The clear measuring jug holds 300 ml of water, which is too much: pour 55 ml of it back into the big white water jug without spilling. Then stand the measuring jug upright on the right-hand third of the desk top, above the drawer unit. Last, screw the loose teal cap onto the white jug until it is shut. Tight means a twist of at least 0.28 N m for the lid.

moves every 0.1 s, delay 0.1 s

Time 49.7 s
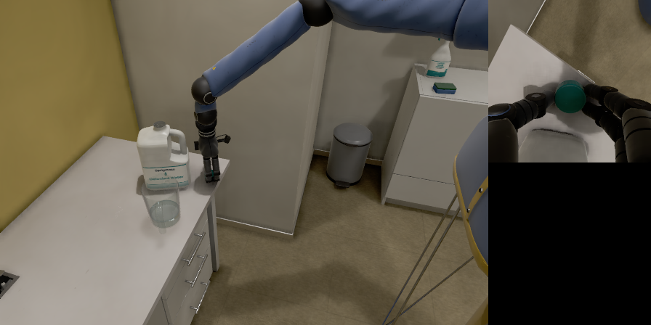C539 R466724511500600499526500403041t500466677i515530678m485529678e555574527

R501498499t500518495i500488497m500490497
Rt500528490i500480494m500483494
Rm500482494
Rt500520493i500483495m500485495
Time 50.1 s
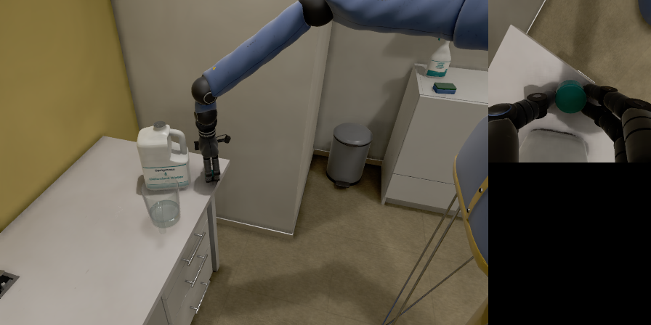C539 R466724511500600499526500403037t500470676i515530678m485528678e555573527

R501494499500498500500t500519494
R501487499500493500500
R501479502500487500500
R503473507500481499500
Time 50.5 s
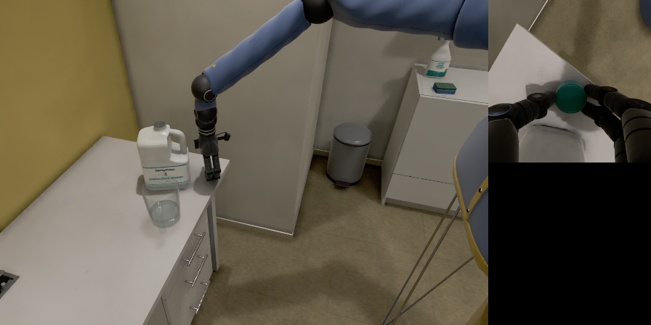C539 R466719512500600499535500406037t500470676i515530678m485528678e555570528

R505467514500475499500t500521493i500482495m500484495e506485508
R505460522499470499500t500523492i500480494m500481494e511482511
R506457526499467499500t500526490i500478493m500479493e513483513
R506454527499465499500t500527490i500477493m500478493e512479511
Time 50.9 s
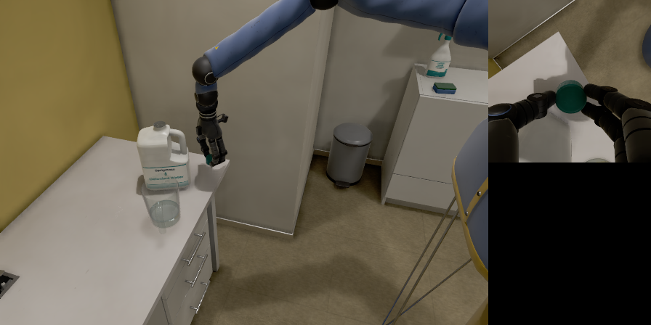C539 R468704520501600499570499429037t500470676i515530678m485528678e561560534

R506454519499464500500e512479510
R505453508500464500500e508476506
R504451496501464499500
R503450486501464499500e501473498
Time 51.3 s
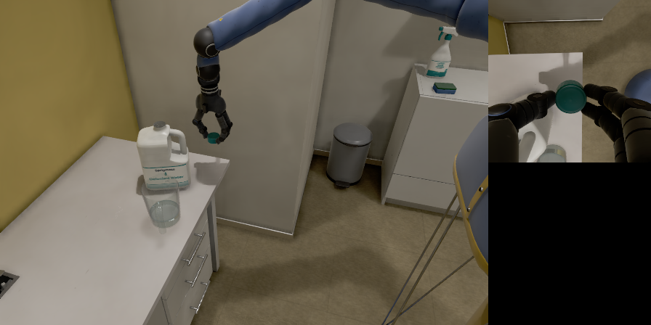C539 R470685525501600499597499474036t500470676i515529678m485528678e566548537

R502449482501464500500e503477499
R503448482501465500500
R502447481501465499500
R502448480501464499500
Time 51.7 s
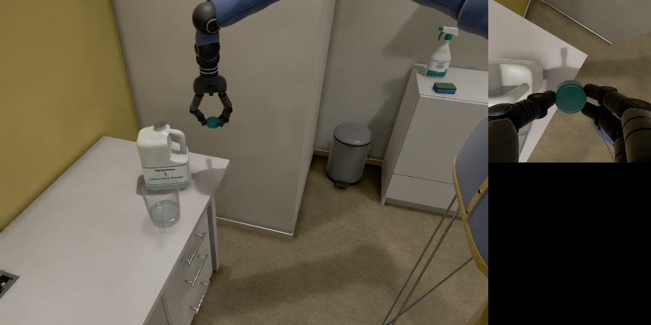C539 R471663518501600501597499526036t500470676i515529678m485528678e570535538

R499451481501464499500
R496454482501464498500
R486464485500465498500
R474479488499465499500e477484475
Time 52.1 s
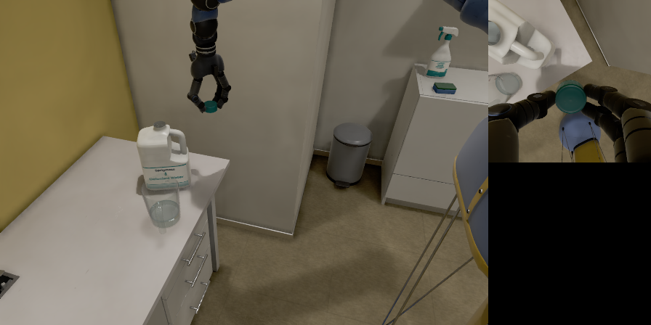C539 R469645511501600503570498571036t500470676i515529678m485528678e568521532

R463493492499465500500e470496472
R457501494499466501500e466513474
R457504496498469501500e467519474
R462505498499473501500e469515473
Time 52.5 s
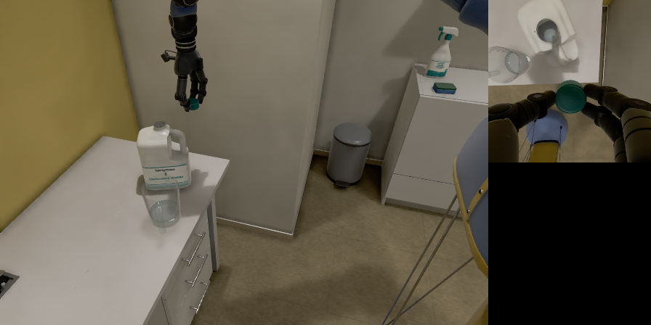C539 R451645509500600500528500596036t500470676i515529678m485528678e555522521

R468503498499477502500e473510474
R474501497499481502500e477509477
R481501497500486502500
R486501497500490501500
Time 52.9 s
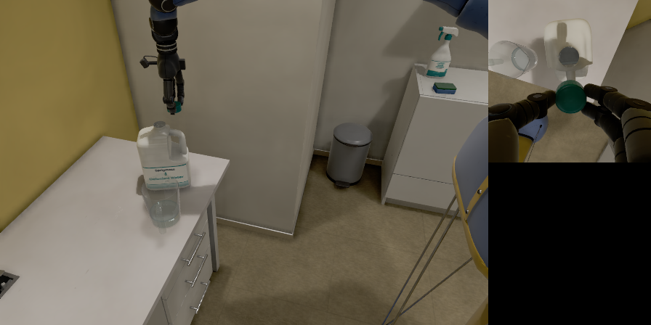C539 R439647509499600498500502600036t500470676i515529678m485528678e546524512

R491501498500493501500
Rt500522492i500481494m500483494
Rt500519494i500484495m500485495
hold
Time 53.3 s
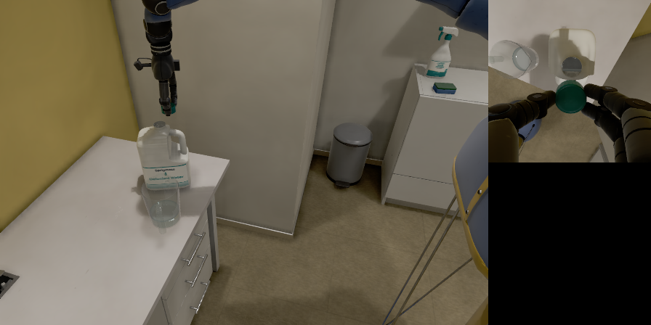C539 R437648509499600498493502600037t500470676i515529678m485528678e545525510

hold
hold
hold
R501499499
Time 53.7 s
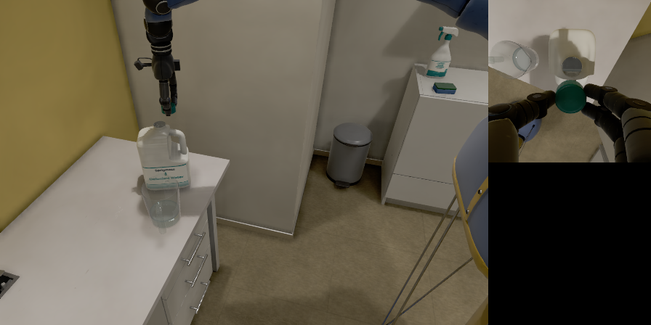C539 R437647509498600498494502600037t500469676i515529678m485528678e545525510

hold
hold
hold
R497502497501499500500
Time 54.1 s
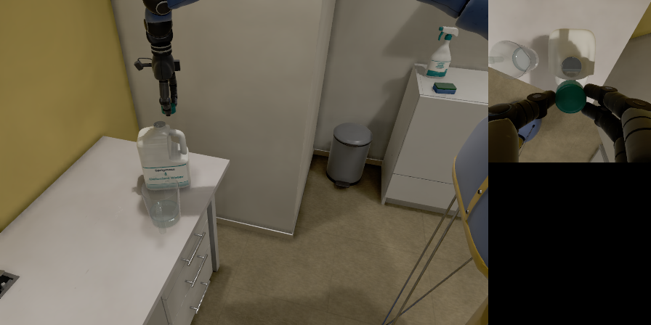C539 R437648509498600498494502600037t500469676i515529678m485528678e545525510

R492506497
R487509496501499499500
R485509497501498499500
R486510497t500521493i500483495m500484495
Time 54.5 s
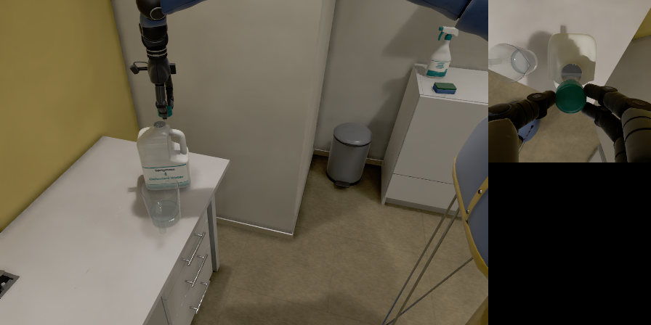C539 R431651508500600499491501600037t500469676i515529678m485528678e539529504

R490508498501499500500t500519494i500484495m500485495
R493504498501499500500
R496503498
R498501498
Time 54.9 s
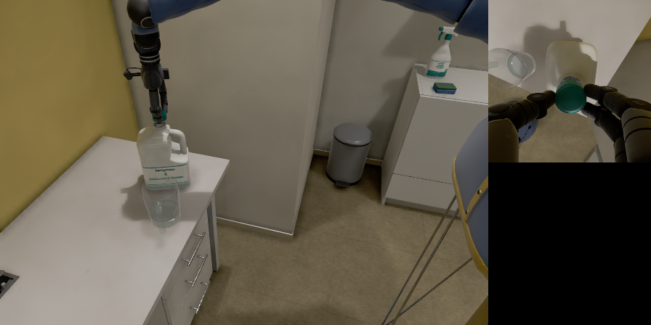C539 R428655508500600500490500600037t500469676i515529678m485528678e535533499

hold
hold
hold
hold
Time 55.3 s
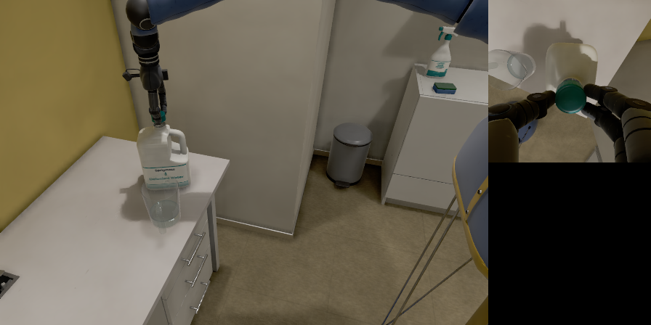C539 R427655508500600500490500599037t500469676i515529678m485528678e535533498

hold
R501500498
R501501498
R502503498
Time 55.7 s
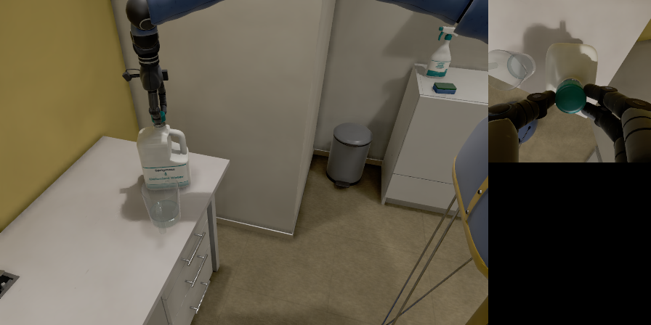C539 R427656508500600500490500600037t500469676i515529678m485528678e534534498

R502503499
R502504499
R501504499
R501505499t500521493i500483495m500484495
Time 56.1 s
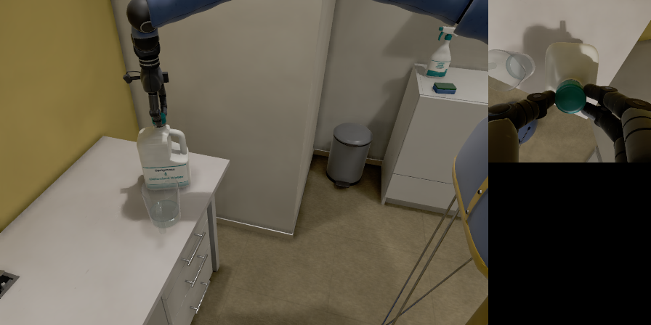C539 R427657508500600500490500600037t500469676i515529677m485528677e534535498

R501507499t500524492i500482495m500482495
R501498499t500528489i500479493m500480493
Ri500479494
hold
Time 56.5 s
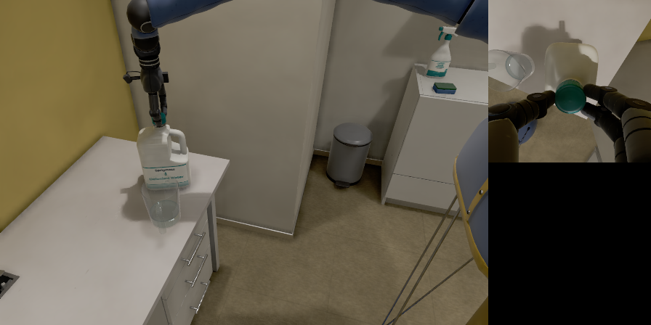C539 R427657508500600500490500600036t500469676i515529677m485527677e534535498

R502499498
hold
hold
R502498498t500523492i500481495m500483495
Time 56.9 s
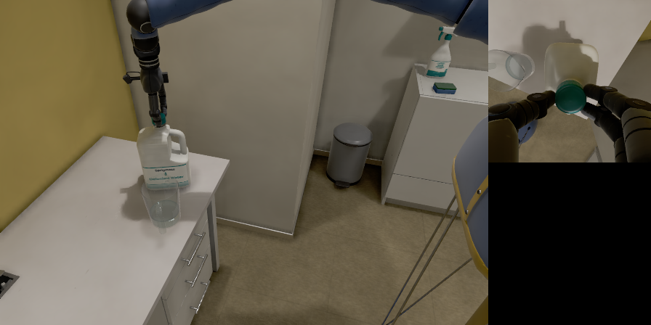C539 R427657508500600500490500600036t500470676i515529678m485528677e534534499

R502501498t500521493i500483495m500484495
R501502498t500523492i500481494m500482494
R501503498t500526490i500478493m500480493
R502502498
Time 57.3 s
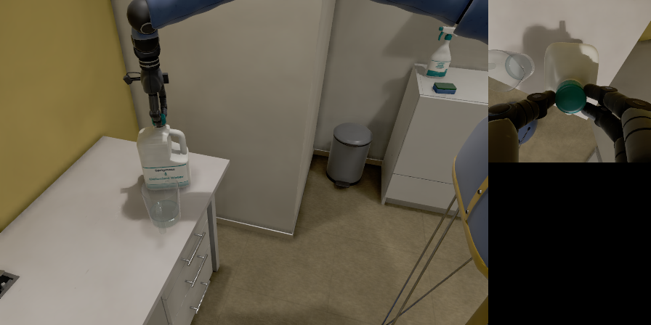C539 R427658508500600500490500600036t500470676i515529678m485528677e534535498

R502502499t500521493i500483495m500484495
R502502499t500522493i500482495m500483495
R502503498
R501502498t500519494i500484495m500485495
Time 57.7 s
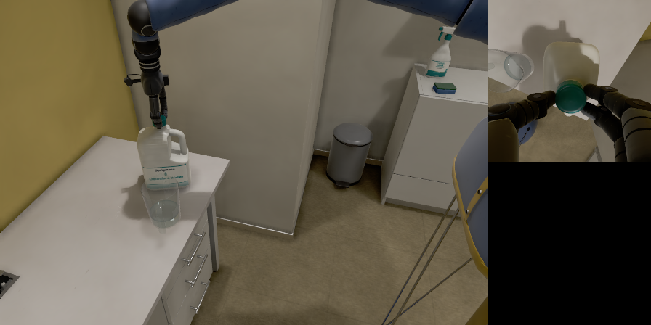C539 R427660508500600500490500600037t500470676i515529678m485528678e534536499

R501502498t500521493i500483495m500484495
R501502498
R502502498t500522493i500481495m500483495
R502502498t500525491i500480494m500481494
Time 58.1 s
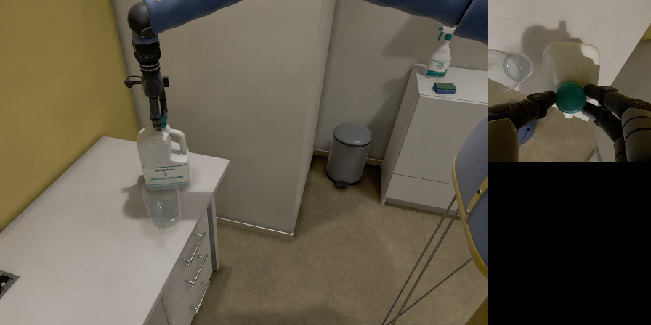C539 R427661508500600500490500600037t500470676i515529678m485528677e534537498

Rt500527490i500477493m500479493
hold
hold
R502500498
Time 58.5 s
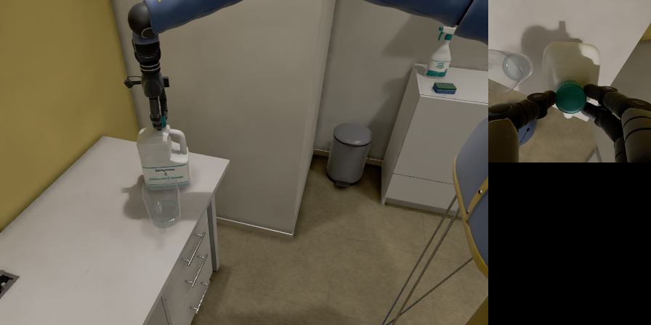C539 R427661508500600500490500600036t500470676i515529678m485528677e534537498

hold
hold
R501498498
R500499498
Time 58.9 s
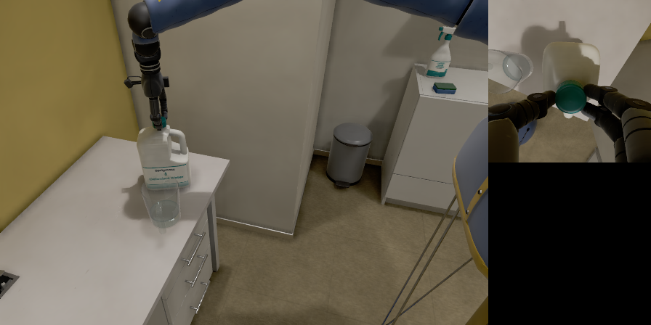C539 R427661508500600500490500600036t500470676i515529678m485528677e534537498

R501499499t500526490i500478493
R502497500m500480494
R501499500
R500500499t500521493i500483495m500484495
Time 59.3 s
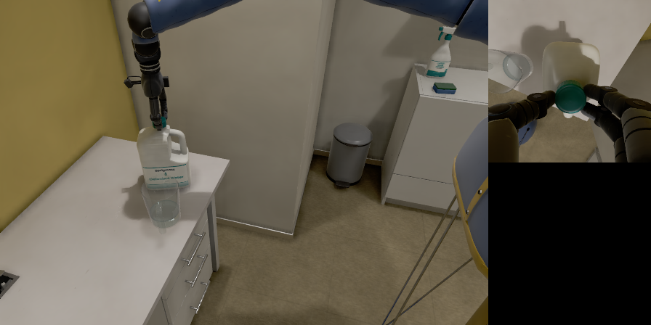C539 R427661508500600500490500599036t500469676i515529678m485528677e534537498

R500501499t500524492i500481495m500482495
R502502500t500526491i500479494m500480494
Rt500528489i500478493m500479493
R502503500
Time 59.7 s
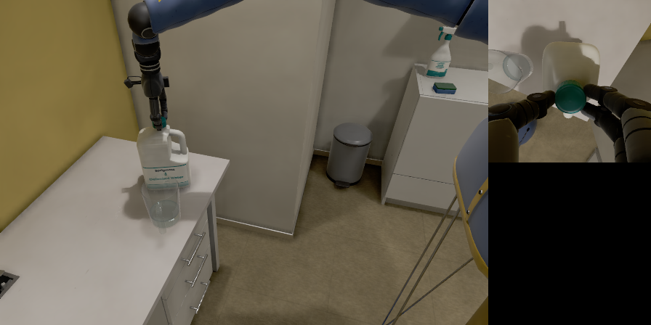C539 R427661508500600500490500599036t500469676i515529678m485527677e534537498

hold
R502502499
hold
hold
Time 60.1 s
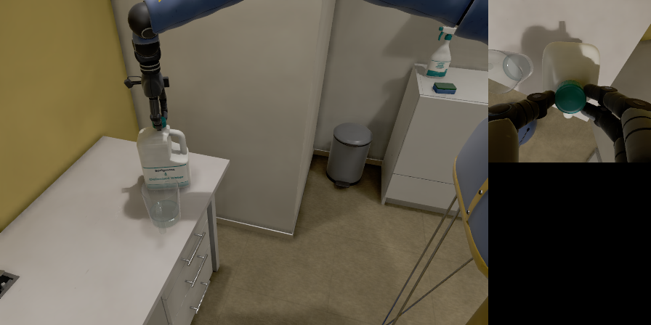C539 R427661508500600500490500599036t500469676i515529677m485527677e534537498

hold
hold
R502501499
R503500500
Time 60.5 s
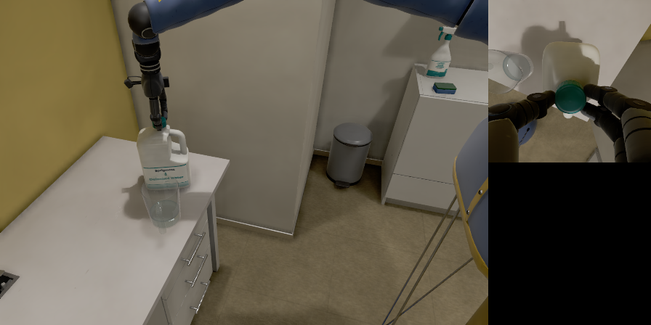C539 R427661508500600500490500599036t500469676i515529677m485527677e534537498

R502500500
R502500499
R502501499
hold
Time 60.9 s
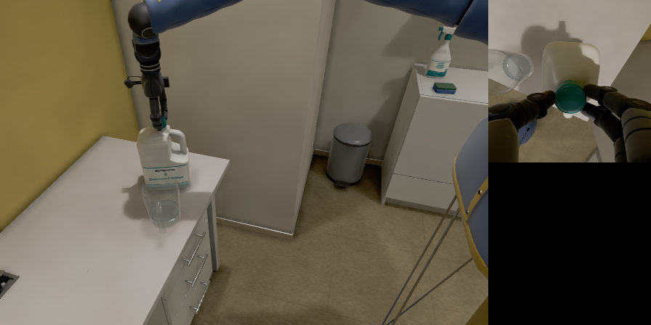C539 R427661508500600500490500599036t500469676i515529677m485527677e534537498

R501502499
R502502499
R503500499
hold
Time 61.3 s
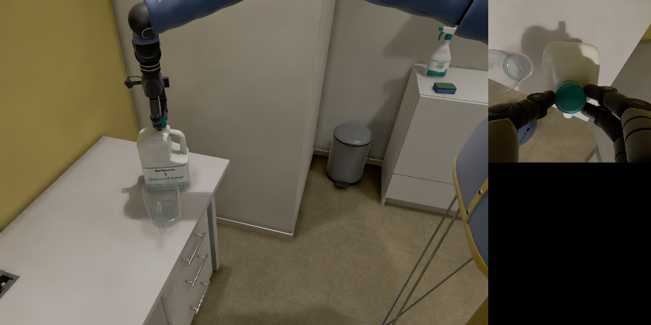C539 R427661508500600500490500599036t500469676i515529677m485527677e534537498

R502501499
R501502499
hold
hold
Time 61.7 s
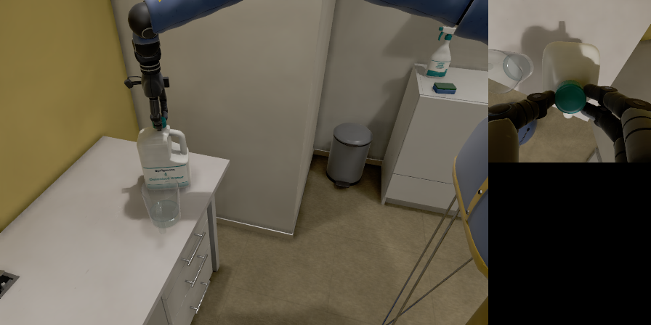C539 R427661508500600500490500600036t500469676i515529677m485527677e534537498

R502501499
R501500498
R500501498
hold
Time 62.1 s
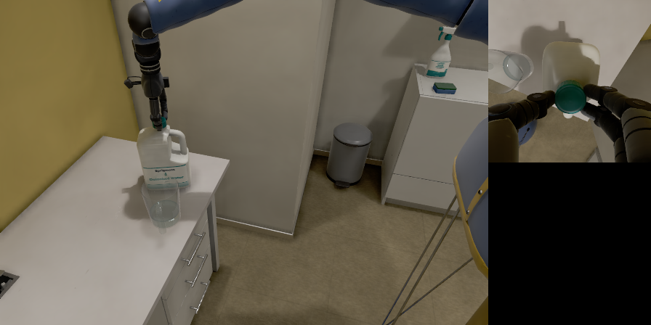C539 R427661508500600500490500600036t500469676i515529677m485527677e534537498

R501502499
hold
hold
R500501498
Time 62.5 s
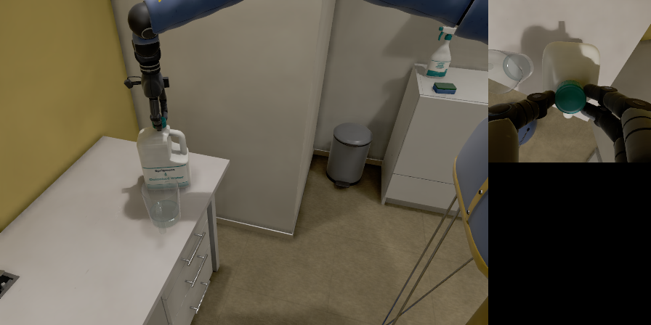C539 R427661508500600500490500600036t500469676i515529677m485527677e533537498

R500500499
R501501499
R502501499
hold
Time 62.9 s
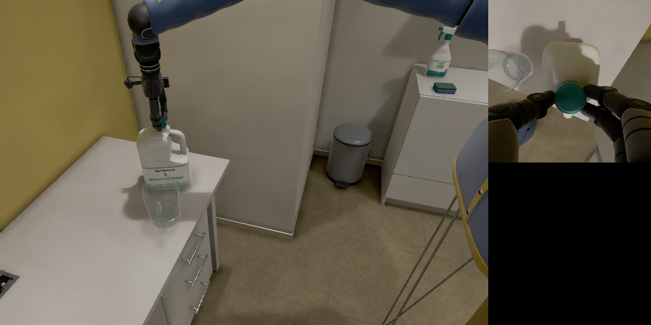C539 R427661508500600500490500600036t500469676i515529677m485527677e534537498

hold
R501501499
R499500500
hold
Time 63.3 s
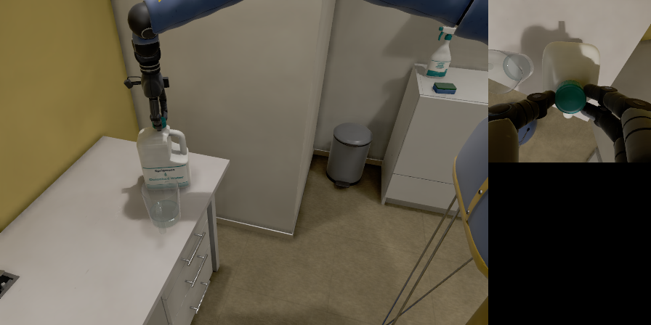C539 R427661508500600500490500600036t500469676i515529677m485527677e533537498

R499499500
R500498501
R501499501
R502500500
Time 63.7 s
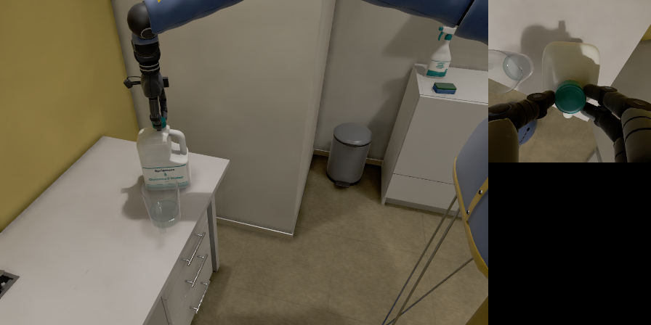C539 R427661508500600500490500599036t500469676i515529677m485527677e533537498

R502501500
R502501499
R502502499
R502501501
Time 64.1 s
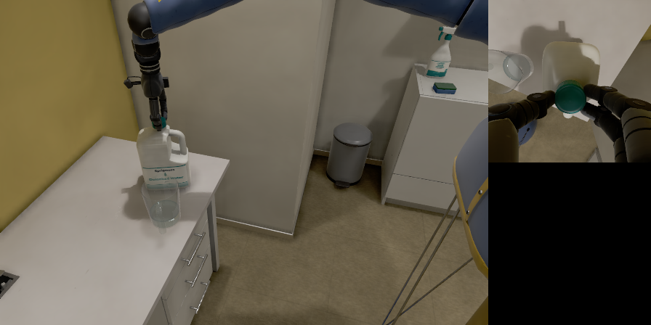C539 R427661508500600500490500600036t500469676i515529677m485527677e534537498

R501500502
R501500500i500479494m500481494
R501501499
R501502499
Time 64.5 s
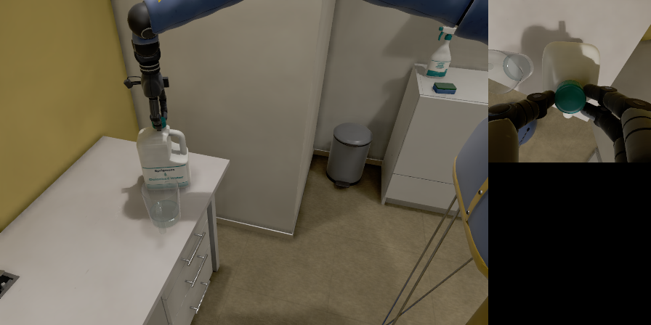C539 R427661508500600500490500599036t500469676i515529677m485527677e533537498

hold
R502502499
R502501500
R502500501
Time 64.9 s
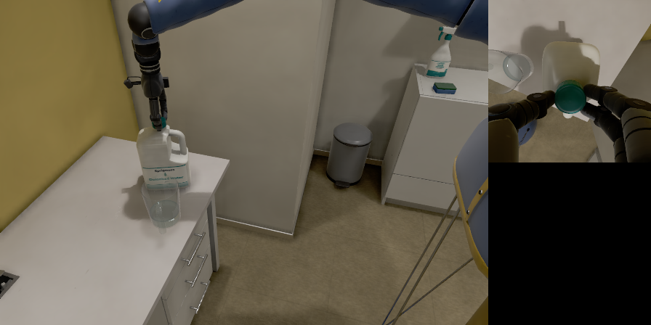C539 R427661508500600500490500599036t500469676i515529677m485527677e533537498

R502500503
R503500503
R503499501
R503500499
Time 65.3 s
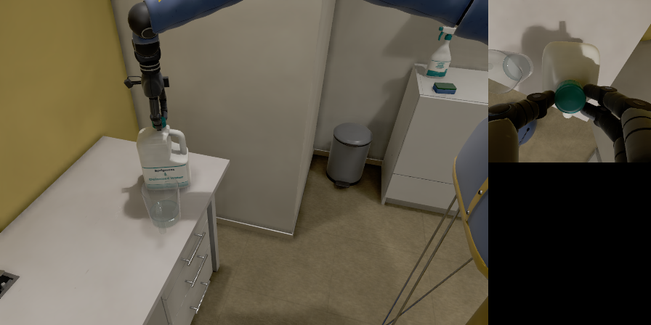C539 R427661508500600500490500599036t500469676i515529677m485527677e534537498

R502500499
R502501499
hold
R502502500
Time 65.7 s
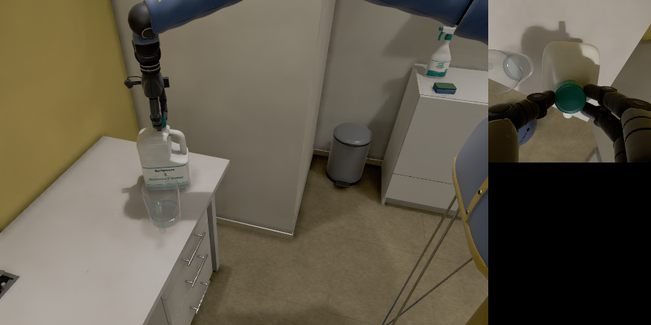C539 R427661508500600500490500599036t500469676i515529677m485527677e534537498

R503501500
R504500501
R502501500
hold
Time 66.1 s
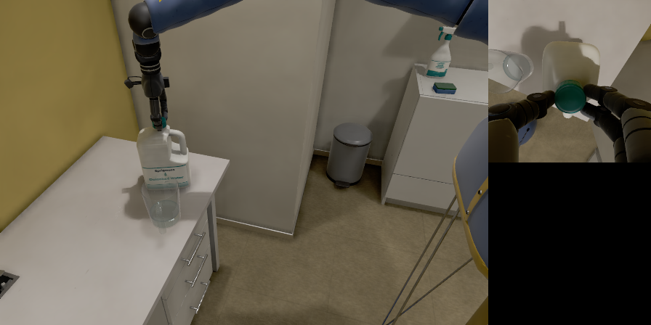C539 R427661508500600500490500599036t500469676i515529677m485527677e534537499

R501502499
hold
hold
R502502500
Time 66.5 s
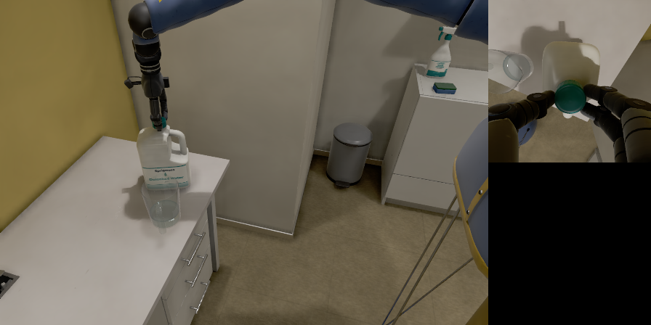C539 R427661508500600500490500599036t500469676i515529677m485527677e534537498

R503500500
hold
R504500501
R503499500
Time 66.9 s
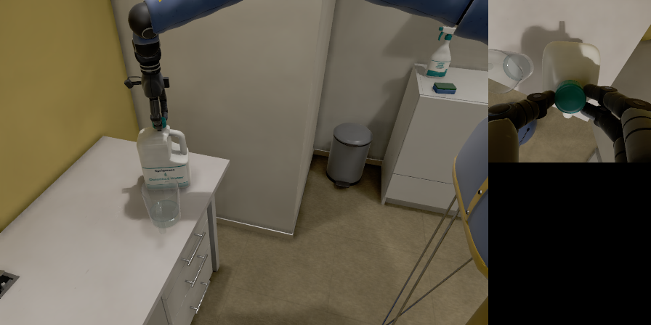C539 R427661508500600500490500599036t500469676i515529677m485526677e534537499

R503499499
R503500499
R502501499
R502502499
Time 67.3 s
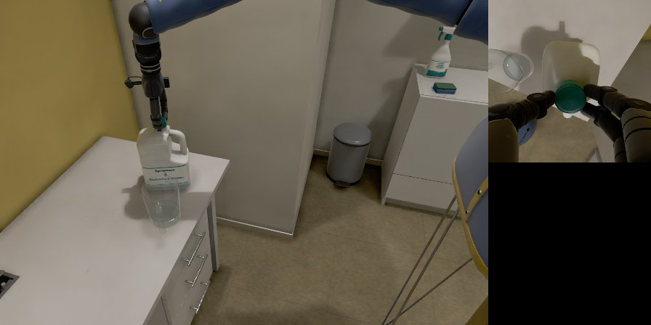C539 R427661508500600500490500599036t500469676i515529677m485527677e534537499

hold
R502503499
R502502499
R501501499
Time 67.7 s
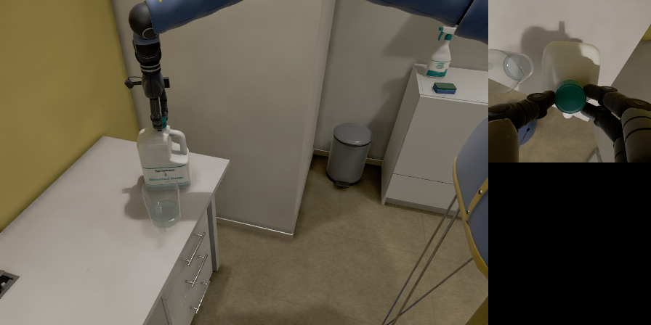C539 R427661508500600500490500599036t500469676i515529677m485527677e534537499

R502500499
R501499498
R499499498
hold
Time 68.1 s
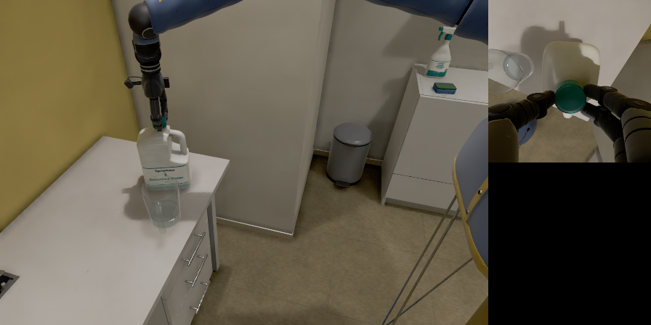C539 R427661507500600500490500600036t500469676i515529677m485527677e534537498

R499498499
R501499499
R501500499
R501501499
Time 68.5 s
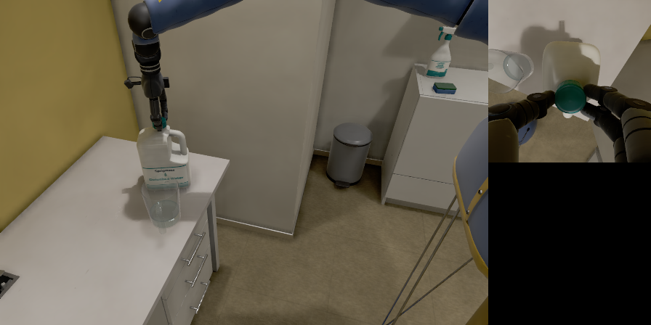C539 R427661507500600500490500600036t500469676i515529677m485527677e534537498

hold
R501502499
R500501499
R498500500
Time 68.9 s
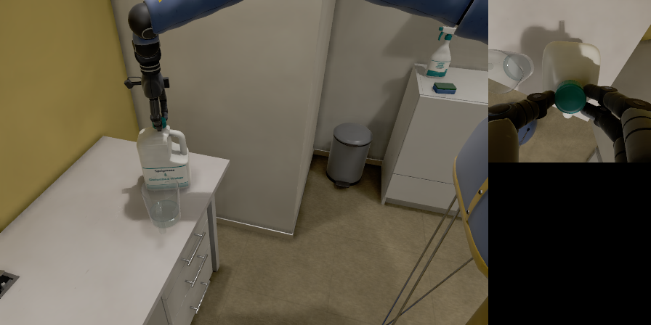C539 R427661507500600500490500600036t500469676i515529677m485527677e534537498

hold
R497499500
R499498501
R502500500
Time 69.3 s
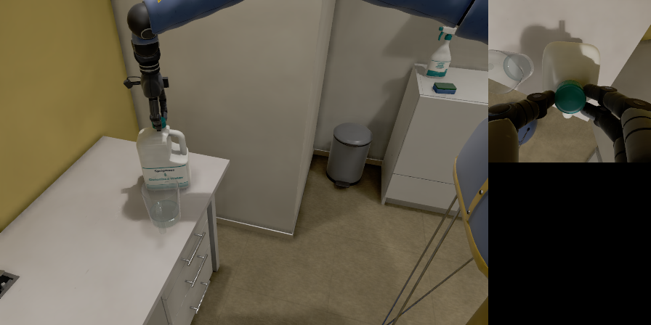C539 R427661508500600500490500599036t500469676i515529677m485527677e533537497

hold
R501501500
R501501499
hold
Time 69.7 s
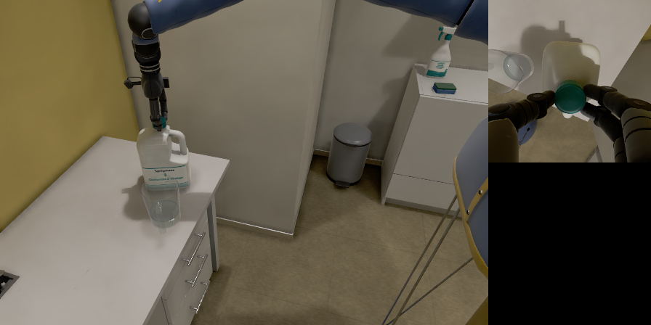C539 R427661507500600500490500600036t500469676i515529677m485527677e533537498

R501500501
R500500500
R501500500
R501501499
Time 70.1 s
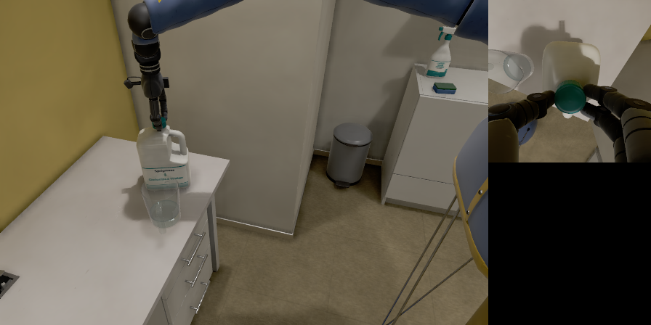C539 R427661507500600500490500599036t500469676i515529677m485527677e534537498

R502502499
hold
R501502500
R501500502
